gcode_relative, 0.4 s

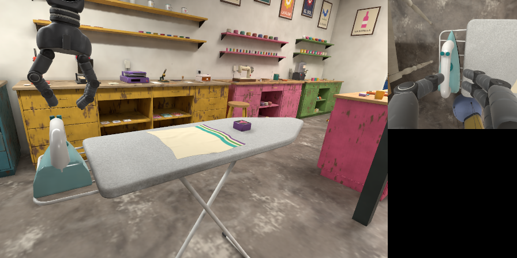R 899 -575 1060, 9 7 -99, -71 -70 -11, 40, tips 0 -30 176, 15 33 178, -15 33 178. Camera 478 -128 1167, 17 -93 -31, -98 -20 5

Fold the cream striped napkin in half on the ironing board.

G91 G1 X-64.8 Y-62.9 Z-10.9 A-0.9 B0.8 C-0.6 S44.0
M100 (thumb) 0.0 -1.0 0.1
